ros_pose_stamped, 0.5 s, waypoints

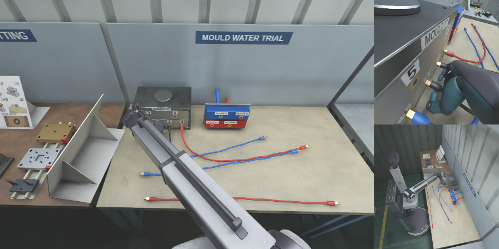R 692 361 40, 43 19 -89, 7 -98 -17, 15, tips 17 24 104, 17 72 105, 7 36 84, -9 31 77, -18 32 67. Base. Camera 32 174 822, 66 1 -75, 2 -100 0
pose: {position: {x: 0.6922, y: 0.3605, z: 0.0396}, orientation: {x: -0.971, y: -0.013, z: -0.221, w: 0.093}}
gripper: {position: 0.0149}
thumb: {thumb_x: 0.0173, thumb_y: 0.0239, thumb_z: 0.1039}
index: {index_x: 0.0173, index_y: 0.0719, index_z: 0.1050}
middle: {middle_x: 0.0066, middle_y: 0.0358, middle_z: 0.0844}
ring: {ring_x: -0.0089, ring_y: 0.0309, ring_z: 0.0765}
little: {little_x: -0.0179, little_y: 0.0324, little_z: 0.0668}
base: {forward: 0.0000, left: 0.0000, turn_left: 0.000}

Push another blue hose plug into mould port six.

pose: {position: {x: 0.6332, y: 0.3968, z: 0.0785}, orientation: {x: -0.960, y: -0.145, z: -0.211, w: 0.115}}
gripper: {position: 0.0147}
thumb: {thumb_x: 0.0172, thumb_y: 0.0237, thumb_z: 0.1045}
index: {index_x: 0.0174, index_y: 0.0709, index_z: 0.1049}
middle: {middle_x: 0.0066, middle_y: 0.0358, middle_z: 0.0871}
ring: {ring_x: -0.0091, ring_y: 0.0311, ring_z: 0.0770}
little: {little_x: -0.0179, little_y: 0.0325, little_z: 0.0710}
base: {forward: 0.0002, left: 0.0000, turn_left: 0.000}
